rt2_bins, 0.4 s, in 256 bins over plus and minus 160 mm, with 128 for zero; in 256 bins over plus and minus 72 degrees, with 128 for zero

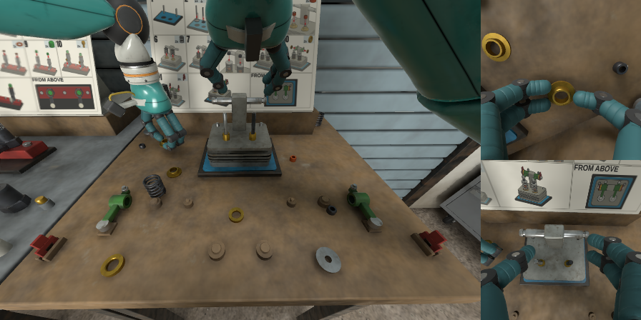R 493 -9 172, 64 0 -77, 7 -100 6, 64, tips 0 -41 145, 12 40 147, -12 40 147. L 528 185 23, 0 0 -100, 56 83 0, 24, tips 0 22 129, 12 -19 131, -12 -19 131. Base. Head 0 40. Camera 193 0 250, 77 0 -64, 0 -100 0

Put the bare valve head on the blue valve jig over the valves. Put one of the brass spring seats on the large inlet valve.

0 120 111 130 101 140 165 125 128 128 128 128 128 128 128 128 128 128 128 128 128 128 128 237 128 128 128 128 128 128 128 128 128 128 128 128 128 128
